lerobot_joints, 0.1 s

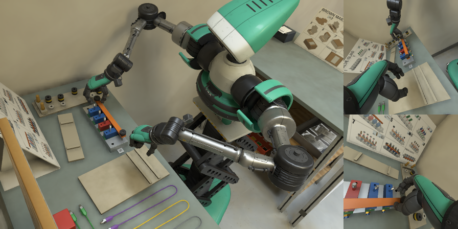R joints 105 72 -108 124 49 -72 83, 484 -280 933, 0 1 -100, 93 -38 0, 31, tips 15 23 124, 24 69 126, 6 70 125, -10 40 66, -21 40 59. L joints 117 57 -109 114 114 -49 -25, 446 93 1012, 1 -1 -100, -28 96 -1, 34, tips 15 -23 124, 23 -71 125, 6 -71 125, -10 -40 66, -21 -39 60. Torso joints 259. Base. Camera 800 638 1801, -46 -57 -68, -85 49 16
{"right_j1.pos": 104.9, "right_j2.pos": 72.3, "right_j3.pos": -108.4, "right_j4.pos": 124.0, "right_j5.pos": 49.3, "right_j6.pos": -72.1, "right_j7.pos": 83.0, "right_grip.pos": 32, "right_thumb_x.pos": 14.9, "right_thumb_y.pos": 23.4, "right_thumb_z.pos": 124.4, "right_index_x.pos": 23.7, "right_index_y.pos": 69.0, "right_index_z.pos": 125.6, "right_middle_x.pos": 6.1, "right_middle_y.pos": 69.6, "right_middle_z.pos": 125.5, "right_ring_x.pos": -9.8, "right_ring_y.pos": 40.4, "right_ring_z.pos": 66.1, "right_little_x.pos": -21.1, "right_little_y.pos": 39.5, "right_little_z.pos": 59.3, "left_j1.pos": 116.7, "left_j2.pos": 56.7, "left_j3.pos": -108.5, "left_j4.pos": 114.1, "left_j5.pos": 114.0, "left_j6.pos": -49.0, "left_j7.pos": -24.9, "left_grip.pos": 35, "left_thumb_x.pos": 15.0, "left_thumb_y.pos": -22.7, "left_thumb_z.pos": 124.1, "left_index_x.pos": 23.4, "left_index_y.pos": -71.2, "left_index_z.pos": 125.2, "left_middle_x.pos": 6.2, "left_middle_y.pos": -71.1, "left_middle_z.pos": 125.2, "left_ring_x.pos": -9.9, "left_ring_y.pos": -40.2, "left_ring_z.pos": 66.1, "left_little_x.pos": -21.0, "left_little_y.pos": -39.1, "left_little_z.pos": 59.8, "t1.pos": 258.8, "forward.pos": 0.0, "left.pos": 0.0, "turn_left.pos": 0.0}

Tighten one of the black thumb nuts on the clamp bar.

{"right_j1.pos": 104.7, "right_j2.pos": 76.9, "right_j3.pos": -108.4, "right_j4.pos": 127.3, "right_j5.pos": 48.3, "right_j6.pos": -71.9, "right_j7.pos": 81.9, "right_grip.pos": 31, "right_thumb_x.pos": 15.2, "right_thumb_y.pos": 24.0, "right_thumb_z.pos": 124.3, "right_index_x.pos": 23.7, "right_index_y.pos": 69.6, "right_index_z.pos": 125.7, "right_middle_x.pos": 6.1, "right_middle_y.pos": 69.8, "right_middle_z.pos": 125.5, "right_ring_x.pos": -9.8, "right_ring_y.pos": 40.1, "right_ring_z.pos": 66.1, "right_little_x.pos": -21.7, "right_little_y.pos": 39.5, "right_little_z.pos": 59.3, "left_j1.pos": 116.8, "left_j2.pos": 56.7, "left_j3.pos": -108.5, "left_j4.pos": 114.2, "left_j5.pos": 114.0, "left_j6.pos": -48.9, "left_j7.pos": -24.7, "left_grip.pos": 35, "left_thumb_x.pos": 15.1, "left_thumb_y.pos": -22.4, "left_thumb_z.pos": 124.1, "left_index_x.pos": 23.4, "left_index_y.pos": -70.8, "left_index_z.pos": 125.1, "left_middle_x.pos": 6.2, "left_middle_y.pos": -71.1, "left_middle_z.pos": 125.1, "left_ring_x.pos": -10.0, "left_ring_y.pos": -40.2, "left_ring_z.pos": 65.9, "left_little_x.pos": -21.6, "left_little_y.pos": -39.1, "left_little_z.pos": 59.2, "t1.pos": 258.8, "forward.pos": 0.1, "left.pos": 0.0, "turn_left.pos": 0.0}
